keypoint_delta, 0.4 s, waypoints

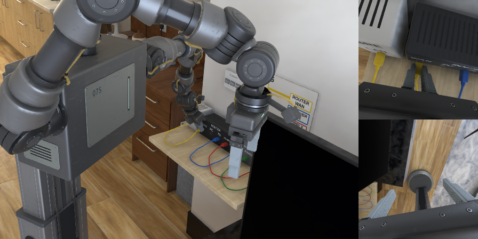R 162 449 715, 0 100 0, -45 0 -89, 110. L 157 931 1733, 39 88 29, 59 0 -80, 14. Base. Camera 1781, 3 46 89, 100 -6 0

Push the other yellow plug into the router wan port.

R501500501500500500500500500 L507500505494499513510499491 B500500500
